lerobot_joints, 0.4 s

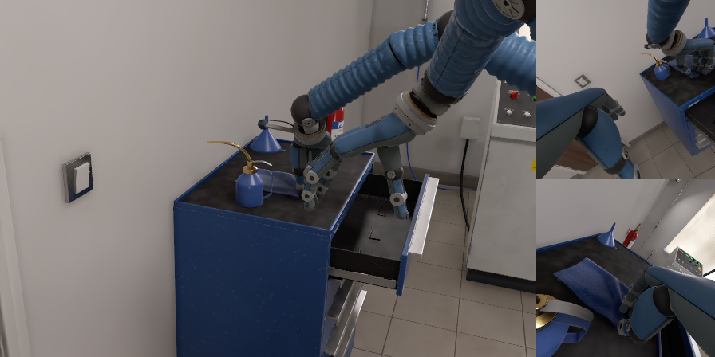R joints 117 3 -6 65 -44 -55 109, 821 -516 176, 0 -3 -100, 4 -100 3, 18, tips 26 53 198, 37 97 200, 7 97 199, -22 97 194. L joints 137 2 59 108 90 58 -77, 592 -100 338, 0 0 -100, -100 0 0, 154, tips 26 17 196, 37 -167 198, 7 -168 200, -22 -169 194. Torso joints 334. Camera 411 1042 840, 30 -88 -37, -94 -33 4
{"right_j1.pos": 117.2, "right_j2.pos": 3.0, "right_j3.pos": -6.0, "right_j4.pos": 64.9, "right_j5.pos": -43.6, "right_j6.pos": -55.0, "right_j7.pos": 109.4, "right_grip.pos": 12, "right_thumb_x.pos": 26.5, "right_thumb_y.pos": 52.8, "right_thumb_z.pos": 197.9, "right_index_x.pos": 37.0, "right_index_y.pos": 96.9, "right_index_z.pos": 199.7, "right_middle_x.pos": 7.0, "right_middle_y.pos": 96.7, "right_middle_z.pos": 199.3, "right_ring_x.pos": -21.8, "right_ring_y.pos": 97.4, "right_ring_z.pos": 193.7, "left_j1.pos": 137.0, "left_j2.pos": 2.2, "left_j3.pos": 58.5, "left_j4.pos": 107.9, "left_j5.pos": 90.1, "left_j6.pos": 57.5, "left_j7.pos": -77.1, "left_grip.pos": 100, "left_thumb_x.pos": 26.4, "left_thumb_y.pos": 17.3, "left_thumb_z.pos": 196.4, "left_index_x.pos": 37.1, "left_index_y.pos": -167.1, "left_index_z.pos": 198.5, "left_middle_x.pos": 7.1, "left_middle_y.pos": -167.7, "left_middle_z.pos": 199.6, "left_ring_x.pos": -22.1, "left_ring_y.pos": -168.6, "left_ring_z.pos": 193.7, "t1.pos": 333.5}

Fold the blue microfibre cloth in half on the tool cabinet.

{"right_j1.pos": 116.3, "right_j2.pos": 3.0, "right_j3.pos": -6.0, "right_j4.pos": 64.4, "right_j5.pos": -43.5, "right_j6.pos": -54.8, "right_j7.pos": 109.6, "right_grip.pos": 12, "right_thumb_x.pos": 26.7, "right_thumb_y.pos": 52.7, "right_thumb_z.pos": 197.8, "right_index_x.pos": 37.0, "right_index_y.pos": 96.3, "right_index_z.pos": 199.7, "right_middle_x.pos": 7.0, "right_middle_y.pos": 97.6, "right_middle_z.pos": 200.2, "right_ring_x.pos": -21.8, "right_ring_y.pos": 97.5, "right_ring_z.pos": 193.7, "left_j1.pos": 136.9, "left_j2.pos": 2.2, "left_j3.pos": 58.5, "left_j4.pos": 107.8, "left_j5.pos": 90.1, "left_j6.pos": 57.6, "left_j7.pos": -77.2, "left_grip.pos": 100, "left_thumb_x.pos": 26.4, "left_thumb_y.pos": 17.3, "left_thumb_z.pos": 196.4, "left_index_x.pos": 37.1, "left_index_y.pos": -167.1, "left_index_z.pos": 198.5, "left_middle_x.pos": 7.1, "left_middle_y.pos": -167.7, "left_middle_z.pos": 199.6, "left_ring_x.pos": -22.1, "left_ring_y.pos": -168.6, "left_ring_z.pos": 193.7, "t1.pos": 333.4}
